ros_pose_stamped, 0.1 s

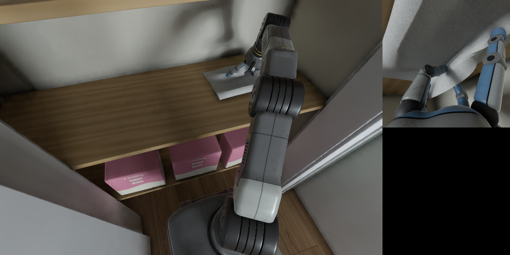R 529 -269 878, 36 -11 -93, 93 0 36, 0, tips 0 -5 122, 91 0 113, 0 9 123, -60 0 123. Camera 11 128 1338, 55 -16 -82, -28 -96 0
pose: {position: {x: 0.5294, y: -0.2688, z: 0.8782}, orientation: {x: 0.700, y: 0.687, z: 0.093, w: 0.168}}
gripper: {position: 0.0003}
thumb: {thumb_x: 0.0000, thumb_y: -0.0048, thumb_z: 0.1218}
index: {index_x: 0.0910, index_y: 0.0000, index_z: 0.1130}
middle: {middle_x: 0.0000, middle_y: 0.0090, middle_z: 0.1229}
ring: {ring_x: -0.0598, ring_y: 0.0000, ring_z: 0.1230}

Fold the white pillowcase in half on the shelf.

pose: {position: {x: 0.5293, y: -0.2686, z: 0.8770}, orientation: {x: 0.701, y: 0.688, z: 0.089, w: 0.165}}
gripper: {position: 0.0000}
thumb: {thumb_x: 0.0000, thumb_y: -0.0018, thumb_z: 0.1202}
index: {index_x: 0.0909, index_y: 0.0000, index_z: 0.1130}
middle: {middle_x: 0.0000, middle_y: -0.0008, middle_z: 0.1175}
ring: {ring_x: -0.0599, ring_y: 0.0000, ring_z: 0.1232}
